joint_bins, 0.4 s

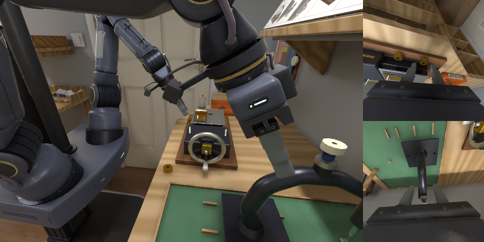R joints -25 25 -27 74 -10 53 2, 614 -242 189, 50 0 -87, 0 100 -1, 50. L joints -33 7 -14 125 -54 39 66, 426 179 72, 49 10 -87, -20 98 0, 38. Torso joints 362. Base. Camera 515 -451 335, -15 89 -44, 99 16 -1

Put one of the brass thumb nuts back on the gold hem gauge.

129 129 128 126 129 129 127 116 128 129 128 128 128 127 128 88 128 128 128 128
